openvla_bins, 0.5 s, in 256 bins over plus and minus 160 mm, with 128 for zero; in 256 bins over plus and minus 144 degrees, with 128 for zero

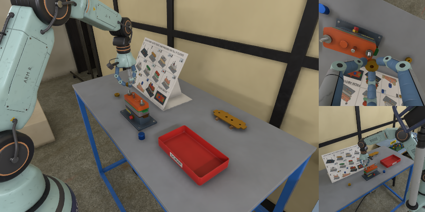R -145 -108 949, 5 84 53, -42 -47 78, 23, tips 0 -20 146, 17 9 145, -17 10 145. Base. Camera 568, -4 -84 -53

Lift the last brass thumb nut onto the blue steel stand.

108 141 177 130 160 149 15 128 128 128 128 128 128 128 128 128 128 128 128
